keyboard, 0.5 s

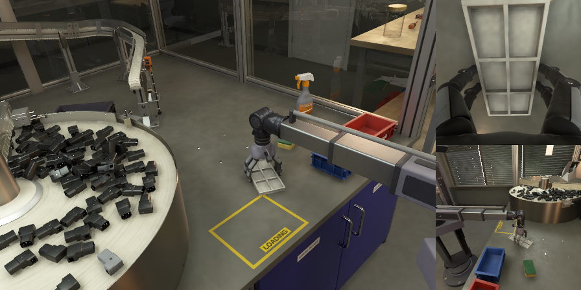R 108 816 1054, 0 100 0, -98 0 -22, 100, tips 18 -58 147, 18 57 147, -18 57 147, -18 -58 146. Camera 830, -5 53 84, 100 9 0

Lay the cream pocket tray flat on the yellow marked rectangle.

> r2 x18 thumb 0 9 2 index 0 -20 0 middle 0 -20 0 ring 0 25 0
